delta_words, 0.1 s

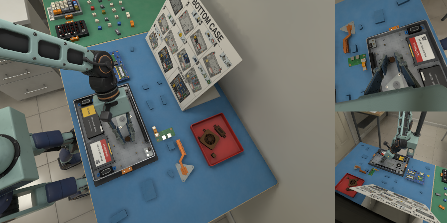R -98 605 137, 20 85 -49, -93 0 -38, 25. Camera 632, 8 92 37, 100 -8 0

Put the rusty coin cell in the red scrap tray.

R down 1 tipaway 0 close 5
